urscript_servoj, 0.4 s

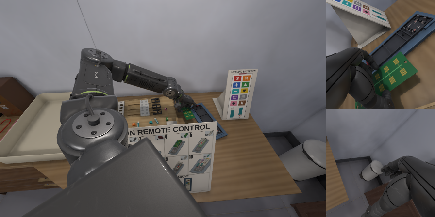R joints 123 49 -98 114 83 -81 66, 505 -160 380, 0 0 -100, 100 0 0, 81, tips 13 -10 103, 18 89 104, 3 89 105, -11 90 102, -24 88 86. L joints 76 79 -106 106 69 -27 20, 475 345 51, -2 -6 -100, -95 33 0, 29, tips 13 -11 92, 13 -67 92, 5 -38 53, -9 -36 47, -18 -36 43. Torso joints 692. Base. Head 53 49. Camera 100 63 599, 39 52 -76, 80 -61 0
servoj([2.1421, 0.8543, -1.7105, 1.9852, 1.4444, -1.4128, 1.1453]) # right
rq_move(0) # right
set_thumb([0.013, -0.010, 0.103]) # right
set_index([0.018, 0.089, 0.104]) # right
set_middle([0.003, 0.089, 0.105]) # right
set_ring([-0.011, 0.090, 0.102]) # right
set_little([-0.024, 0.088, 0.086]) # right
servoj([1.3339, 1.3711, -1.8429, 1.8554, 1.1960, -0.4680, 0.3563]) # left
rq_move(164) # left
set_thumb([0.013, -0.011, 0.092]) # left
set_index([0.013, -0.067, 0.092]) # left
set_middle([0.005, -0.038, 0.053]) # left
set_ring([-0.009, -0.036, 0.047]) # left
set_little([-0.018, -0.036, 0.043]) # left
set_torso([0.692])
set_base([0.000, 0.000, 0.0000])
set_head([0.9204, 0.8610])

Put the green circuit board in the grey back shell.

servoj([2.1412, 0.8557, -1.7109, 1.9875, 1.4435, -1.4118, 1.1467]) # right
servoj([1.3417, 1.1554, -1.8115, 1.7541, 1.0613, -0.5373, 0.6094]) # left
rq_move(213) # left
set_thumb([0.013, -0.018, 0.090]) # left
set_index([0.014, -0.059, 0.090]) # left
set_ring([-0.008, -0.035, 0.047]) # left
set_base([0.000, 0.000, 0.0004])
